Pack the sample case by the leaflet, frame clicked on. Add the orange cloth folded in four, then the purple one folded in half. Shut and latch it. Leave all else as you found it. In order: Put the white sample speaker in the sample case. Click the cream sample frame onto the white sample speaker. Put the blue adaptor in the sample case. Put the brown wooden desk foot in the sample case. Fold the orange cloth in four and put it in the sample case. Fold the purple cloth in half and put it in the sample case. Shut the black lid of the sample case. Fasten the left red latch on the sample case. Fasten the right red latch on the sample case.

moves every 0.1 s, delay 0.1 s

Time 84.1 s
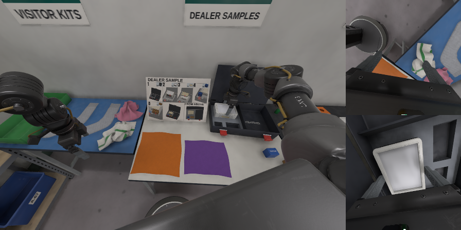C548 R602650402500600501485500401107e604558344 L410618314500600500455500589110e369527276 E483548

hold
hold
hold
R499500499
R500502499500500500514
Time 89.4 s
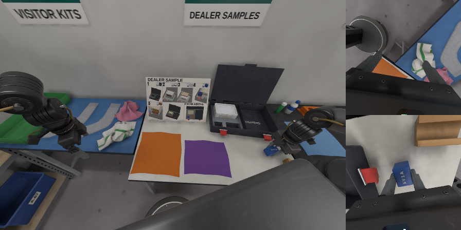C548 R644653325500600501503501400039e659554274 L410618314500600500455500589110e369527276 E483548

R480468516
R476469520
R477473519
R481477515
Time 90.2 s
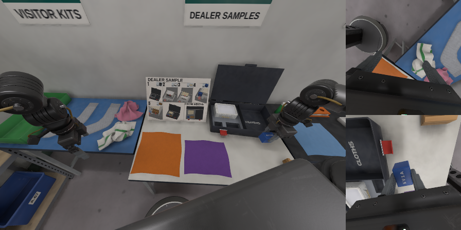C548 R632636335500600500503500400039e657553283 L410618314500600500455500589110e369527276 E483548

R500500501
B500500495
B500500483
B500500470
R502500499 B500500467
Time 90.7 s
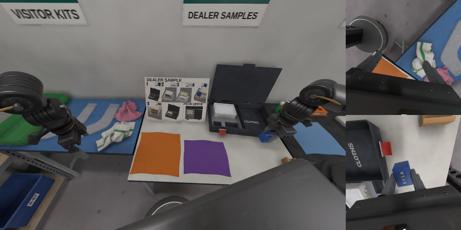C548 R632636335500600500503500400039e659553281 L411618314500600500455500589110e371527277 E483548

B500500478
R499499500
hold
hold
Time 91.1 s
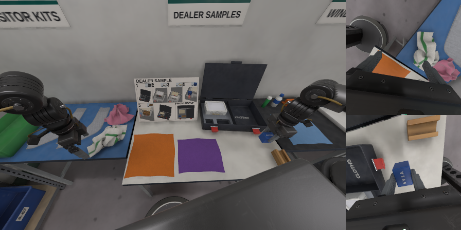C548 R632637335500600500503500400039e657553283 L410618314500600500455500589110e369527276 E483548

hold
hold
R502501500
hold
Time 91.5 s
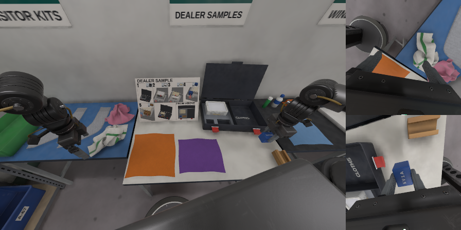C548 R632636335500600500503500400039e657553283 L410618314500600500455500589110e369527276 E483548

hold
hold
R498500501
R486500510
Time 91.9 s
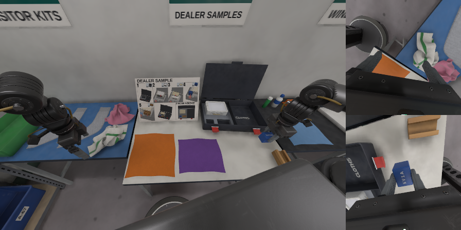C548 R632636335500600500503500400039e658553283 L411618314500600500455500589110e370527276 E483548

R473500520500501500500
R463499528500502500500
R457499531500502500500
R456500531500502500500
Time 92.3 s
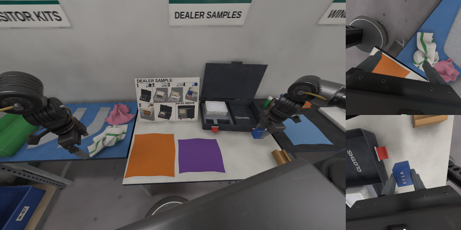C548 R620636344500600501501501400039e651553299 L410618314500600500455500589110e369527276 E483548

R457500531500502500500e474498546
R458500531500502500500e471492544
R457499531500502500500e467486543 Le500501500
R457499531500502500500e464482541
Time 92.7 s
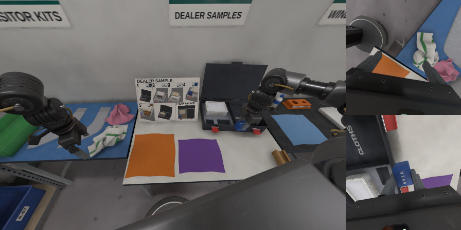C548 R601637358500600500498500400039e638551318 L410619314500600500455500589110e369527276 E483548

R457498532e460483539
R457499532500502500500e459489536
R459500530
R462505527501502501500
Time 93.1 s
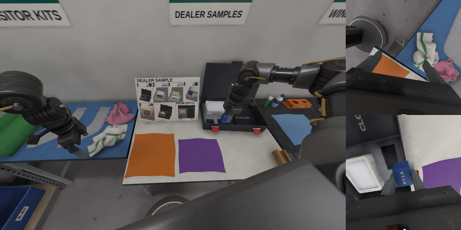C548 R583636372500600499495499400039e621545334 L411618314500600500455500589110e369526275 E483548

R468512523
R480519515
R491524507
R498525501
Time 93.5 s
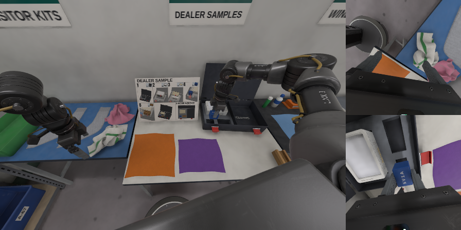C548 R571642380500600500494500400039e611550341 L411618314500600500455500589110e370527275 E483548

R501523499
R501514499
hold
hold
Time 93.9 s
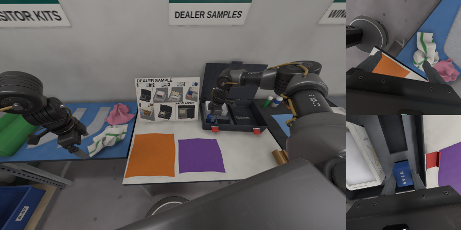C548 R571650380500600500494500400039e610554341 L410618314500600500455500589110e369527275 E483548

hold
hold
hold
R499501500494501504500
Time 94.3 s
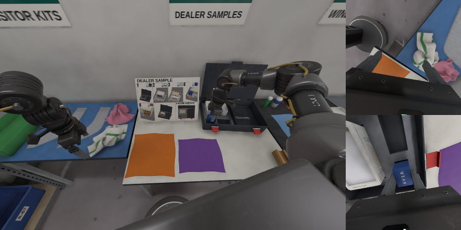C548 R571650380500600500494500400039e610554341 L410618314500600500455500589110e369527276 E483548

R498501501489501508500
R499502502490501508500
R501504502495501505500
R503503502498500502500
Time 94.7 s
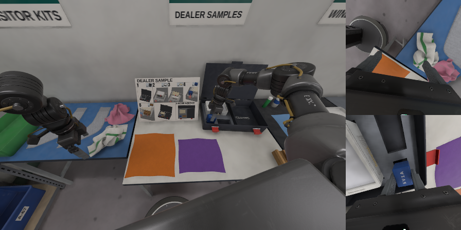C548 R571651381490599488493487401039e608556342 L411618314500600500455500589110e369527275 E483548

R505501503
R503502502503500497500
R499504499507500494500
R499508498509500492500e503499498
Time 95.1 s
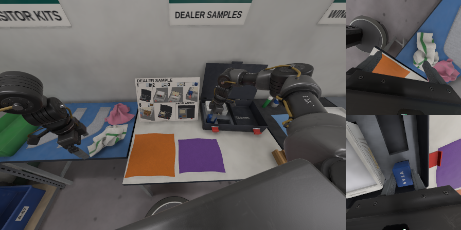C548 R572653381493599492493491401039e608556342 L411618314500600500455500589110e370527276 E483548

R499510498509500493500
R499512499506500495500
R499511499
R499506499
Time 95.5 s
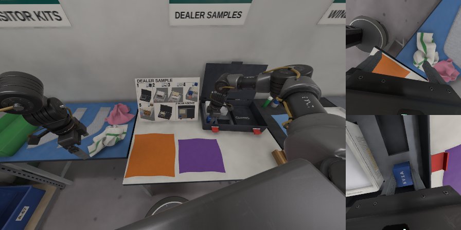C548 R571657381501600501493501400039e608558342 L411618314500600500455500589110e369527276 E483548

R499502499
hold
hold
hold
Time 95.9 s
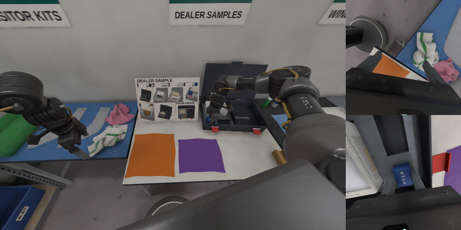C548 R571658380501600501493501400039e607558342 L411618314500600500455500589110e369527276 E483548

hold
R500500500500500500514
R500499500500500500513
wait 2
R500495500
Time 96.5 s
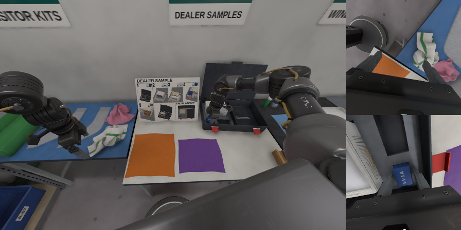C548 R571658380501600501493501400052e607558342 L410618314500600500455500589110e369527276 E483548

R500485500
R501474499
R503467498
R513469490499506500500e518481491
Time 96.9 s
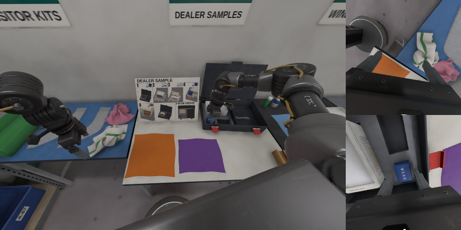C548 R571650380501600501493501400052e610553341 L410618314500600500455500589110e369527275 E483548

R530480476499516500500e535487480
R545491466500524500500e548495469
R551497462500527501500
R553500460500527500500
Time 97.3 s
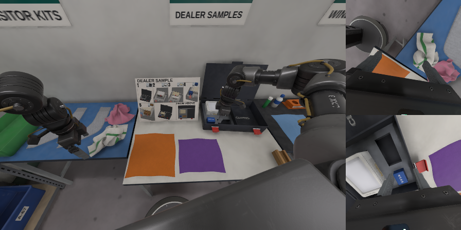C548 R585643370501600501467501405052e629550329 L411619314500600500455500589110e369527276 E483548

R551501461500526500500
R550500462499526500522
R551499461499527500500
R551499461500526500500
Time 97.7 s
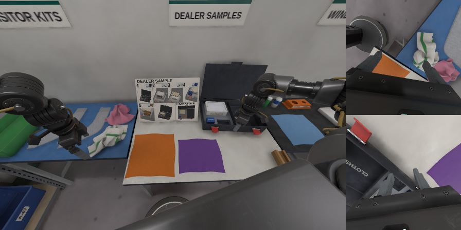C548 R607643353501600500433500426062e646552308 L411619314500600500455500589110e369527276 E483548

R552500461500526500500
R551500461499526500500e523507443
R550500461499527500500e519509442
R550500461500527500500e517504443
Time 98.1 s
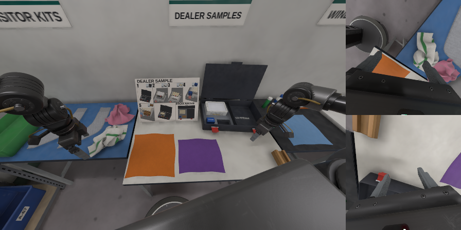C548 R629642336500600500410500457074e657555283 L410618314500600500455500589110e369527276 E483548

R550500461500526500500e512494447
R548503463500525499500e507485458 Le500499500
R542508469500524499500e503485468
R530515478500517500500e501491482
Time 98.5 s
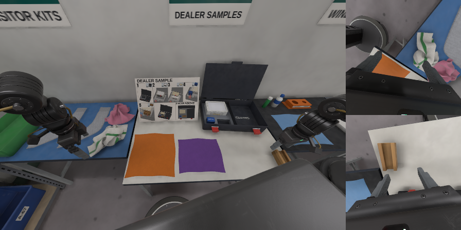C548 R650643320500600500400500495074e661550264 L410618314500600500455500589110e369527276 E483548

R518521488500508500500e500499495
R508518495
R502509499
hold
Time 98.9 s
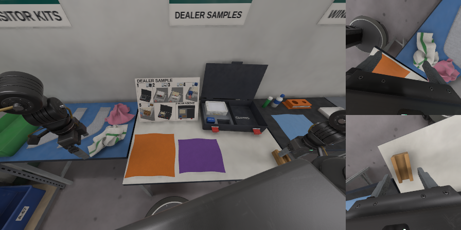C548 R657651314500600500400500507074e661550262 L410618314500600500455500589110e369527275 E483548

hold
hold
hold
R500500500
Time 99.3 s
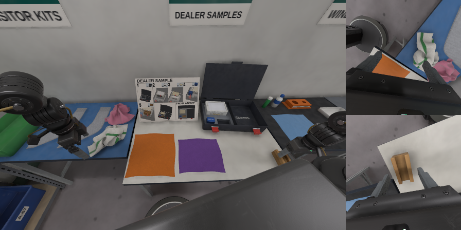C548 R657651315500600500400500506074e661550263 L410618314500600500455500589110e369527276 E483548

hold
hold
R500504500
R500509501
R500512501
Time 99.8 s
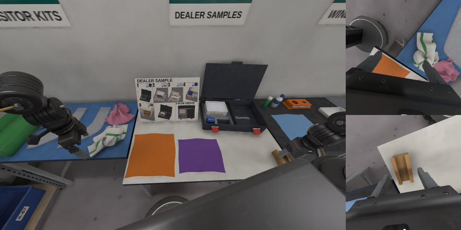C548 R657653315500600500400500506074e661550264 L411618314500600500455500589110e369527276 E483548

R501513500
R501514500
R500514500
R500508500
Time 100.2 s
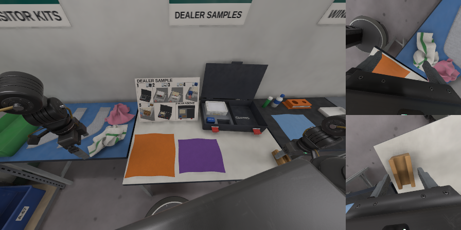C548 R657659315500600500400500506074e661551267 L410618314500600500455500589110e369527276 E483548

R500502500
hold
R500500500501499500460
R500500500500499500460
R500500499500500500460
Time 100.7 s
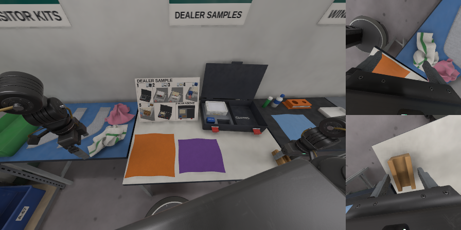C548 R657659315500600500400500506069e661551267 L410618314500600500455500589110e369527276 E483548

R500500500500500500460
R500500500500500500460
R500500500500500500490
R499494500500500500490
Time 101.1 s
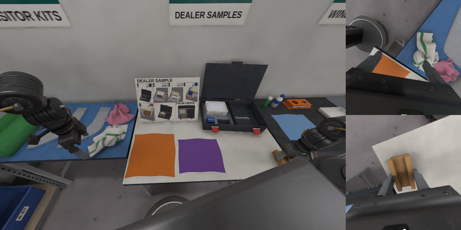C548 R657659315500600500400500506050e661551267 L410618314500600500455500589110e369527276 E483548

R498484501500500500490
R494475506
R487470512
R482469518e500502506
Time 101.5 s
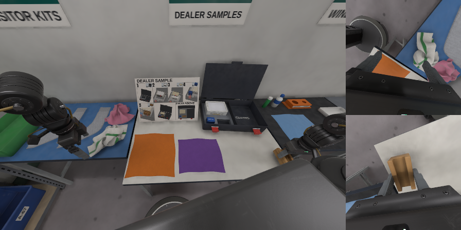C548 R655652317500600500400500506050e661550265 L410618314500600500455500589110e369527276 E483548

R479469522e500502511
R480472522e498497516
R483477517e497495516
R488485511e497495513
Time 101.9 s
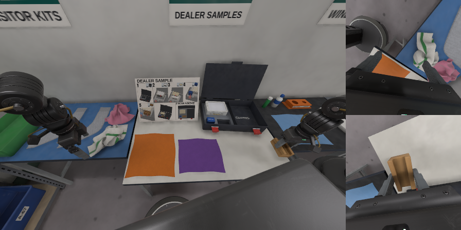C548 R647639325500600500400500506050e660550271 L410618314500600500455500589110e369527276 E483548

R494493505
hold
hold
hold
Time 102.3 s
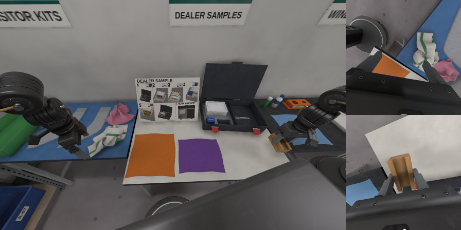C548 R645637327500600500400500506050e660549272 L410618314500600500455500589110e369527276 E483548

R490499510500492500500
R480499520500482500500
R471500530500474500500
R465500536500470500500
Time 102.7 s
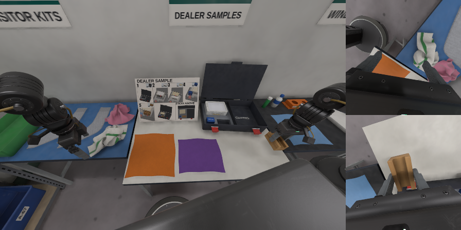C548 R640637333500600500401500488050e658551281 L410618314500600500455500589110e369527276 E483548

R462500538500467500500
R462499538500467500500
R463499537500467500500
R463499537500467500500
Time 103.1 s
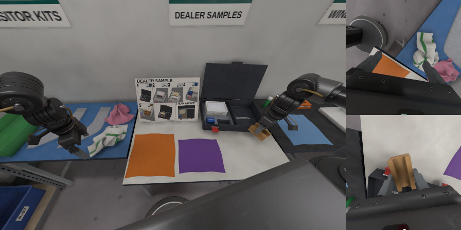C548 R624637349500600500418500443050e650555301 L410618314500600500455500589110e369527276 E483548

R462500538501466500500e473501544 Le500501500
R462500538501466499500e470492543 Le500502500
R462498538501467499500e467487542 Le500501500
R464499536500468500500e465485539 Le500500500
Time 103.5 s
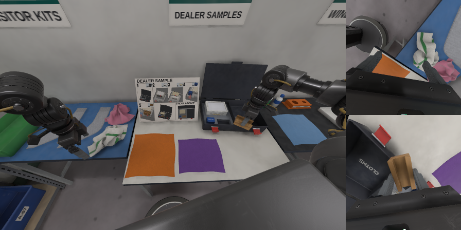C548 R608637366500600500456500410050e637553319 L410618314500600500455500589110e369527276 E483548

R470504530500472500500e469486532
R479510522501478500500e476490522
R488517513501487500500e484499514
R494523506e490508509
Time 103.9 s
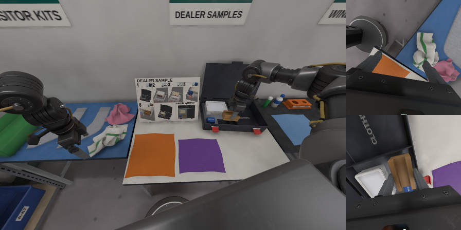C548 R596639378500600500492500400050e626549330 L411618314500600500455500589110e369526275 E483548

R498526502e494512506
R500524500
R500514499
hold
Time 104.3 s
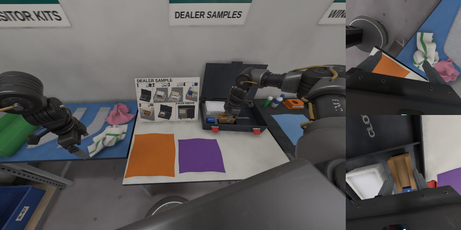C548 R595650379500600500494500400050e624553332 L410618314500600500455500589110e369527275 E483548

hold
hold
hold
hold
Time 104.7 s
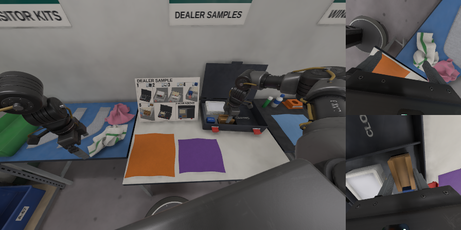C548 R595650379500600500493500400050e624553332 L410618314500600500455500589110e369527276 E483548

R500501503
R500502504499500501500
R500501503
hold
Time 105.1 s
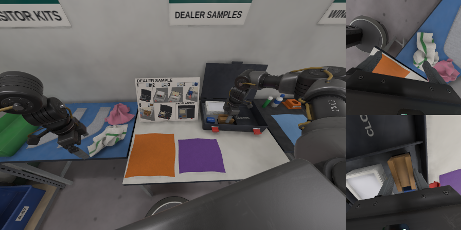C548 R595651380499600499493499400050e623554333 L410618314500600500455500589110e369527276 E483548

hold
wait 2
R499500499496499503500
R498501499493499506500
R499503500493500505500
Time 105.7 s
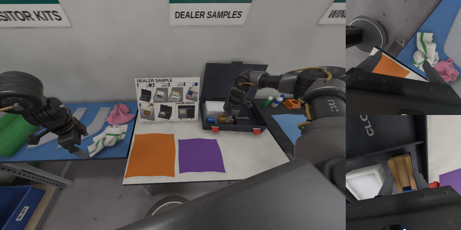C548 R595651380496600496494496400050e622554334 L410618314500600500455500589110e369527276 E483548

R501504501496500502500
R503503502
R504502503
R504504502502500499500
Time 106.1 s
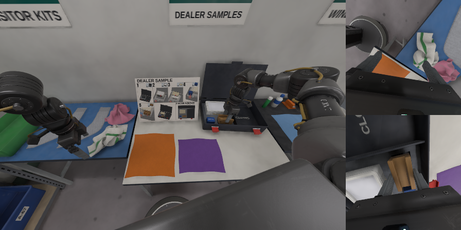C548 R596652381494599491495491401050e620555336 L411618314500600500455500589110e369527276 E483548

R501506500505500497500
R500510498507500496500
R499513497507500496500
R499516496
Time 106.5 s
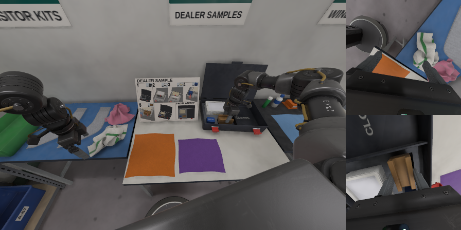C548 R596653381498600500494500400049e623556334 L411618315500600500455500589110e369527276 E483548

R498519496
hold
R501511498
R501510499
